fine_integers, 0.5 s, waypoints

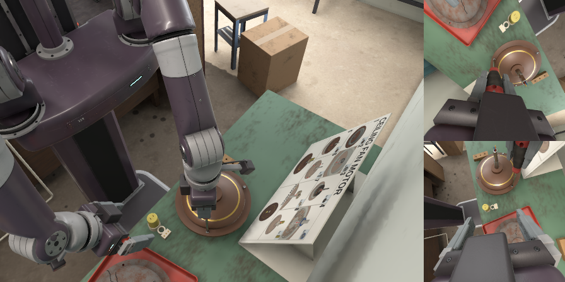R 373 -180 205, 4 58 -82, 100 -7 0, 94. L 464 -45 199, 0 -1 -100, -65 76 0, 33. Base. Camera 679 -282 865, -38 47 -80, 78 63 0
37332,-17952,20481,-19417,-18095,-6129,9400,46415,-4497,19862,10866,-29436,100,3323,0,0,0

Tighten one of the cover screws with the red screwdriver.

37323,-17937,20483,-19426,-18103,-6121,9400,46303,-4065,19758,-1009,-31417,-32,2340,1,11,1
